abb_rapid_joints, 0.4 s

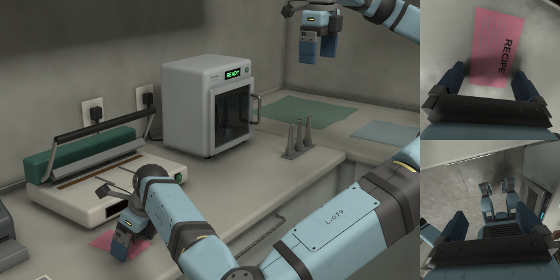R joints 110 11 -77 101 -68 102 -86, 431 42 1306, 0 0 -100, 0 -100 0, 94. L joints 40 54 -43 94 51 -79 38, 647 460 918, 34 6 -94, 17 -99 0, 94. Torso joints 331. Camera -88 1099 1512, 59 -73 -34, -78 -62 0
T_ROB_R: MoveAbsJ [109.5,11.3,-77.3,100.9,-67.6,101.8,-85.8], vmax, fine, tool0;
T_ROB_R: g_MoveTo 94.0;
T_ROB_L: MoveAbsJ [39.6,54.1,-42.6,94.3,51.3,-78.6,37.9], vmax, fine, tool0;
T_ROB_L: g_MoveTo 94.0;
Set_torso [330.6];

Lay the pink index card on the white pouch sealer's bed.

T_ROB_L: g_MoveTo 72.0;
